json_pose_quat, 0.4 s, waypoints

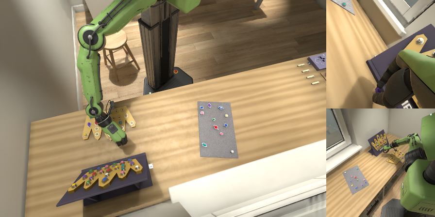R 297 -670 62, 18 -16 -97, 98 8 17, 4, tips 15 34 125, 15 61 126, 7 44 67, -10 41 60. Base. Camera 579 -661 882, -29 30 -91, 71 71 0
{"arm": {"position": [0.297, -0.670, 0.062], "rotation": [0.121, 0.678, 0.725, 0.005], "gripper": 0.004, "thumb": [0.015, 0.034, 0.125], "index": [0.015, 0.061, 0.126], "middle": [0.007, 0.044, 0.067], "ring": [-0.010, 0.041, 0.060]}, "base": [0.000, 0.000, 0.000]}

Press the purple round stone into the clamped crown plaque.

{"arm": {"position": [0.172, -0.720, 0.059], "rotation": [0.059, 0.703, 0.708, -0.029], "gripper": 0.000, "thumb": [0.015, 0.039, 0.123], "index": [0.016, 0.056, 0.124], "middle": [0.006, 0.044, 0.067]}}
